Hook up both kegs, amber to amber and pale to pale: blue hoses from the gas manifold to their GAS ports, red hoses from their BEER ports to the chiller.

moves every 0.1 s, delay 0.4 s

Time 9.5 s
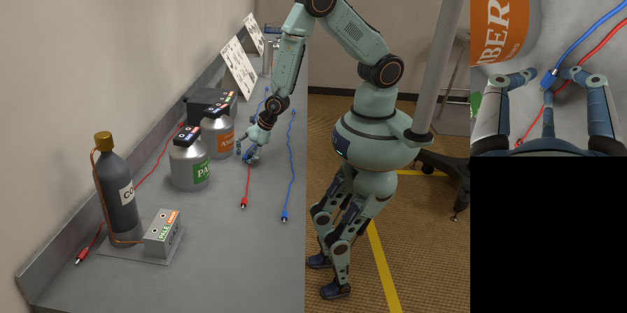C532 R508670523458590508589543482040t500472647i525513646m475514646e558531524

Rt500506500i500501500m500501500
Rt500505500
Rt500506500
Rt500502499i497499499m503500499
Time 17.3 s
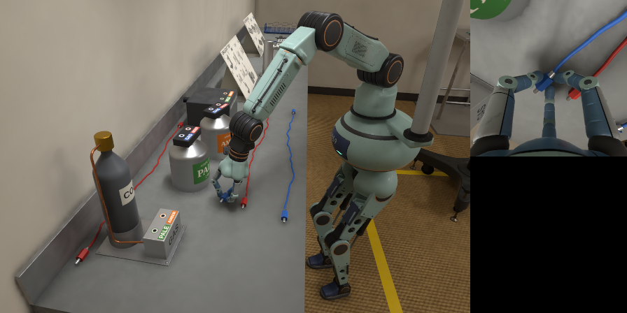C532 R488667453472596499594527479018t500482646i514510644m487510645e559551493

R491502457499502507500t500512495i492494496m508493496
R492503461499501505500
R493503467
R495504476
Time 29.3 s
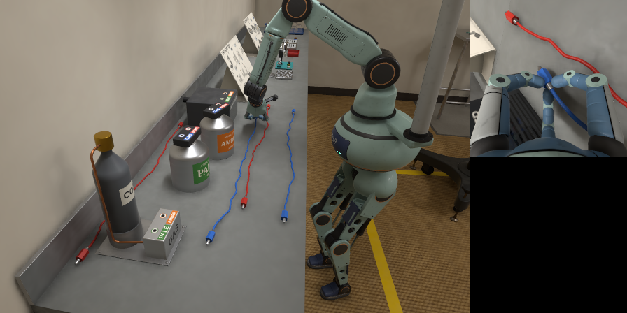C532 R526664606511576564485565425014t500485631i513506631m487507632e552538556

R500494500t500506496i488494491m513494491
R500497501t500507496i487494491m513494490
R500498501i486493490m514493489
R500499500
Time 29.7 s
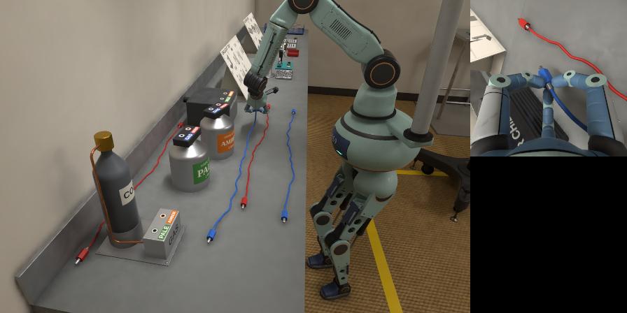C532 R526657606511576564485565425013t500485631i513506632m487507632e555533555

hold
hold
hold
hold
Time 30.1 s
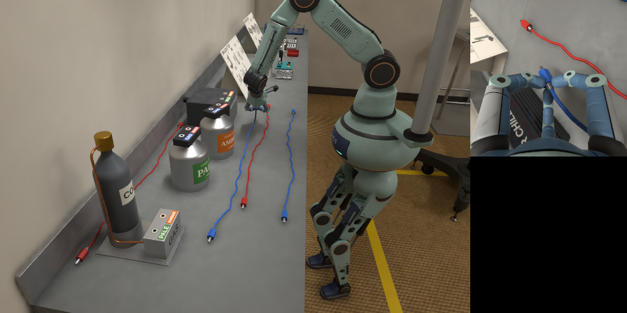C532 R526655607512576564485565425013t500486630i513507632m487507632e556532555

hold
R499492497
R497482492498501501500
R493475482495501503500
R489472471493501506500i485494489m515494489
R486470462491501509500
R484469456489501511500
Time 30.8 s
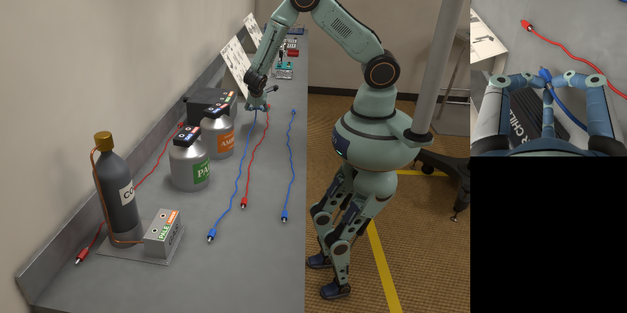C532 R525654606512576564485565426013t500486630i513506632m487507632e557531555

R484468455487501512500
R484468454486501512500
R483469455486501511500
R483469455485502510500
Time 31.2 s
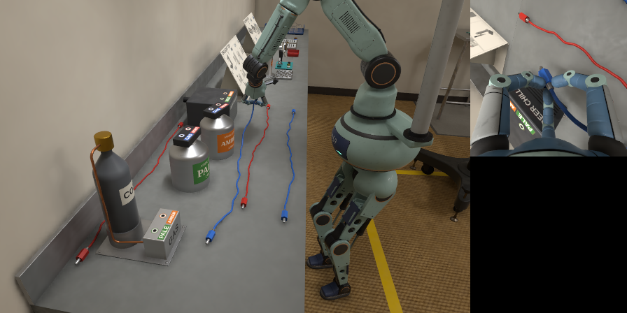C532 R521643594505582556479556420013t500486630i513507632m487507632e566520549

R482468454483503507500
R481469455482503504500
R477470456481503500500
R473470459481503497500t500506497i485494488
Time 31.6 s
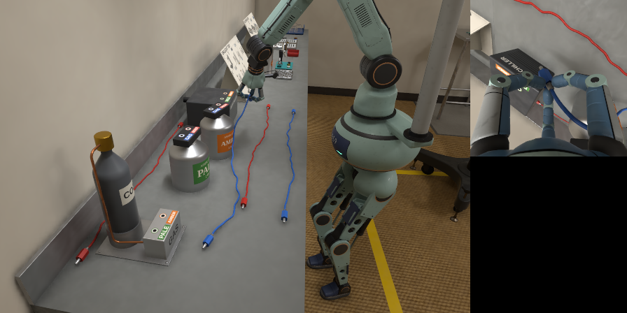C532 R514629574491591540470536412013t500486630i513507632m487507632e579510543

R465471463481504495500
R459474470482504494500
R452477477483503494500
R450483483484503495500
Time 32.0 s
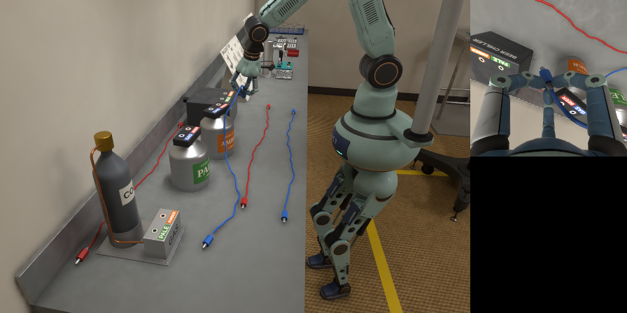C532 R506616554486598517464511407013t500486630i513507632m487507632e585507541

R458496488488502496500
R469508492491501498500
R483514496494501499500
R494514499496501500500
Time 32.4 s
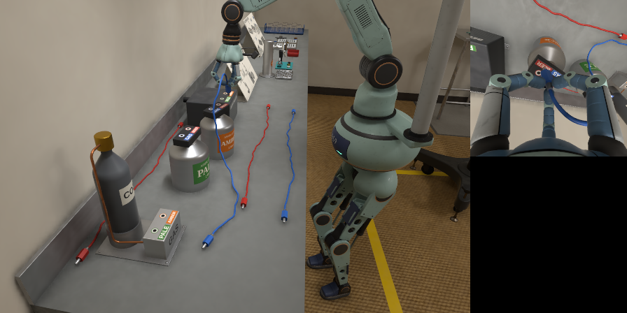C532 R486603538495599490458489410013t500486631i512508632m488508632e569518542

R499511500
R500508501
R500505500
R500503500
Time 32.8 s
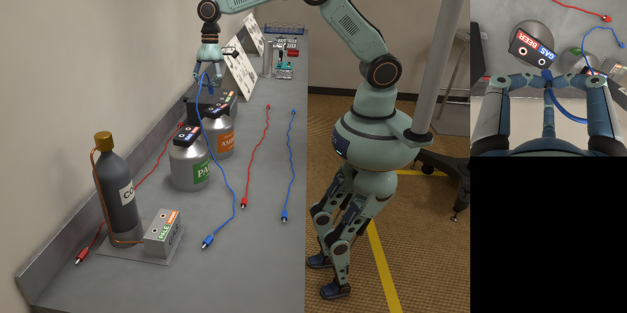C532 R475606535499598478456480413013t500485631i512508632m488508632e560526544

R500502500
hold
hold
hold
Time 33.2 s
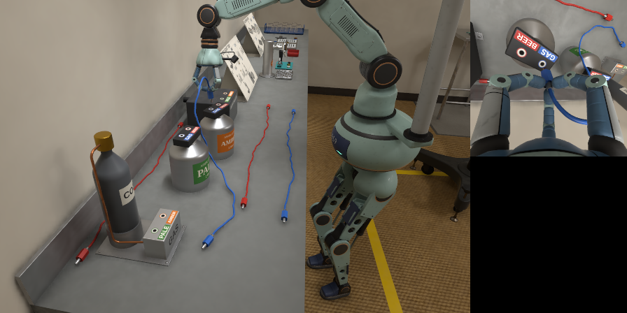C532 R475609535498597477456479413013t500485631i512508632m488508632e559527544

R501504499501501503500
R502508499503501506500
R503507499503500507500
R502505499502500507500
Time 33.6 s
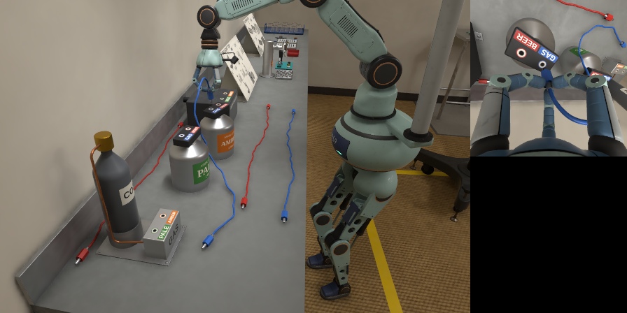C532 R475609535498597477456479413013t500485631i512508632m488508632e559527544

R501505500502500505500
R501505500
R501504500
R500502500
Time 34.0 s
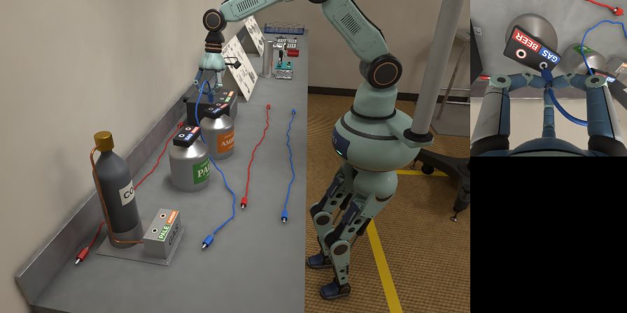C532 R476612535490598480457478412013t500485631i512508632m488508632e562523543

R500501500
hold
hold
hold
